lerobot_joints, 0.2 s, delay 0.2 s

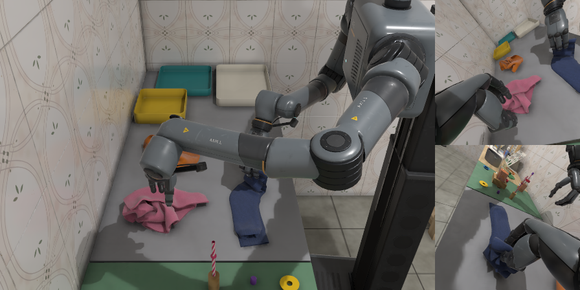R joints 5 23 -55 118 21 -64 -6, 368 51 890, 0 -1 -100, 41 91 -1, 3, tips 18 36 123, 24 56 125, 6 55 125, -13 49 121. L joints 42 68 -46 87 108 -61 -56, 591 301 1003, 0 -1 -100, -34 94 -1, 36, tips 17 -21 123, 26 -73 125, 6 -73 125, -15 -73 121. Torso joints 783. Base. Camera 380 1099 1734, 8 -81 -58, -99 -10 0
{"right_j1.pos": 5.1, "right_j2.pos": 23.2, "right_j3.pos": -54.6, "right_j4.pos": 117.7, "right_j5.pos": 21.0, "right_j6.pos": -64.2, "right_j7.pos": -5.6, "right_grip.pos": 3, "right_thumb_x.pos": 18.1, "right_thumb_y.pos": 36.3, "right_thumb_z.pos": 122.9, "right_index_x.pos": 24.3, "right_index_y.pos": 55.5, "right_index_z.pos": 124.6, "right_middle_x.pos": 5.6, "right_middle_y.pos": 55.1, "right_middle_z.pos": 124.9, "right_ring_x.pos": -12.7, "right_ring_y.pos": 48.9, "right_ring_z.pos": 120.7, "left_j1.pos": 41.9, "left_j2.pos": 68.4, "left_j3.pos": -45.7, "left_j4.pos": 86.9, "left_j5.pos": 108.3, "left_j6.pos": -60.8, "left_j7.pos": -56.2, "left_grip.pos": 37, "left_thumb_x.pos": 16.7, "left_thumb_y.pos": -20.9, "left_thumb_z.pos": 123.3, "left_index_x.pos": 25.9, "left_index_y.pos": -73.0, "left_index_z.pos": 124.8, "left_middle_x.pos": 5.6, "left_middle_y.pos": -73.3, "left_middle_z.pos": 124.6, "left_ring_x.pos": -14.9, "left_ring_y.pos": -73.1, "left_ring_z.pos": 121.0, "t1.pos": 782.8, "forward.pos": 0.0, "left.pos": 0.0, "turn_left.pos": 0.0}

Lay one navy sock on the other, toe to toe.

{"right_j1.pos": 7.7, "right_j2.pos": 22.3, "right_j3.pos": -55.1, "right_j4.pos": 116.8, "right_j5.pos": 22.4, "right_j6.pos": -66.8, "right_j7.pos": -6.2, "right_grip.pos": 0, "right_thumb_x.pos": 20.7, "right_thumb_y.pos": 63.7, "right_thumb_z.pos": 110.5, "right_index_x.pos": 23.3, "right_index_y.pos": 37.5, "right_index_z.pos": 116.6, "right_middle_x.pos": 5.6, "right_middle_y.pos": 45.6, "right_middle_z.pos": 120.5, "right_ring_x.pos": -12.8, "right_ring_y.pos": 49.0, "right_ring_z.pos": 120.5, "left_j1.pos": 41.9, "left_j2.pos": 68.3, "left_j3.pos": -45.7, "left_j4.pos": 86.7, "left_j5.pos": 108.3, "left_j6.pos": -60.8, "left_j7.pos": -56.3, "left_grip.pos": 37, "left_thumb_x.pos": 16.7, "left_thumb_y.pos": -20.7, "left_thumb_z.pos": 123.3, "left_index_x.pos": 26.0, "left_index_y.pos": -72.4, "left_index_z.pos": 125.0, "left_middle_x.pos": 5.6, "left_middle_y.pos": -73.5, "left_middle_z.pos": 124.6, "left_ring_x.pos": -14.7, "left_ring_y.pos": -72.9, "left_ring_z.pos": 121.0, "t1.pos": 782.8, "forward.pos": 0.0, "left.pos": 0.0, "turn_left.pos": 0.0}
